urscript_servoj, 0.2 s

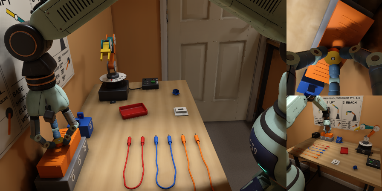R joints -5 44 67 -1 61 10, 609 56 104, 0 0 -100, 100 -8 0, 21, tips 0 -20 146, 15 9 145, -16 10 146. Torso joints 265. Base. Camera 371 509 433, 3 -90 -43, -100 0 -6
servoj([-0.0894, 0.7624, 1.1674, -0.0128, 1.0634, 0.1725])
rq_move(217)
set_thumb([0.000, -0.020, 0.146])
set_index([0.015, 0.009, 0.145])
set_middle([-0.016, 0.010, 0.146])
set_torso([0.265])
set_base([0.000, 0.000, 0.0000])

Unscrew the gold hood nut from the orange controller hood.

servoj([-0.0892, 0.7648, 1.1660, -0.0121, 1.0634, -0.2380])
rq_move(244)
set_thumb([0.000, -0.007, 0.140])
set_index([0.004, 0.001, 0.139])
set_middle([-0.001, 0.001, 0.138])
set_base([0.000, 0.000, -0.0001])
